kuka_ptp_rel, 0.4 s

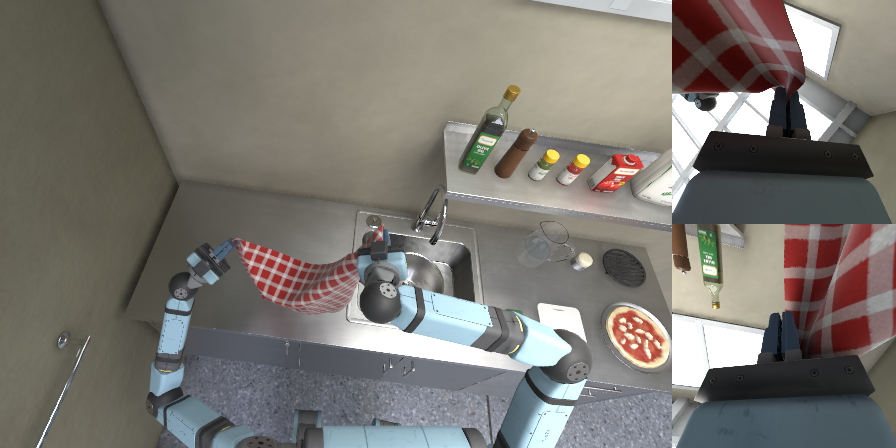R joints 140 5 -84 86 -112 95 -123, 503 78 1563, 95 -6 -31, -7 93 -37, 2. L joints 26 51 15 114 131 -31 -72, 529 453 1377, 55 -64 54, 50 77 41, 2. Torso joints 286. Camera 91 201 2255, 53 -2 -85, 11 -99 9

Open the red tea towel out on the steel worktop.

R: PTP_REL {A1 -2.18, A2 -0.42, A3 -0.30, A4 6.55, A5 0.53, A6 -2.14, A7 -1.75}
R: GRIP(0.0)
L: PTP_REL {A1 -3.32, A2 4.90, A3 9.06, A4 -6.16, A5 -4.00, A6 -4.98, A7 -4.88}
L: GRIP(0.0)
SET_torso({t1 1.6})
